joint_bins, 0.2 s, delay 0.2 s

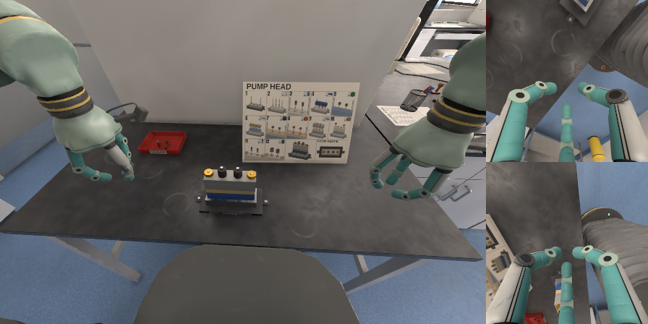R joints 111 62 -82 127 -114 133 60, 345 -288 1040, 0 0 -100, -77 64 0, 21, tips 0 -18 147, 16 10 146, -16 9 147. L joints 136 61 -115 125 -99 111 -91, 354 294 1039, 0 0 -100, -42 -91 0, 38, tips 0 27 147, 23 -14 147, -23 -14 147. Torso joints 294. Base. Head 3 45. Camera 105 5 1332, 70 4 -71, 5 -100 0

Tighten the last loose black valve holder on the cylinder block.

128 128 128 128 128 128 128 39 128 126 128 129 129 128 127 129 128 128 128 128 128 128 128 128 70 128 128 128 129 128 128 126 127 128 128 128 128 128 128 128
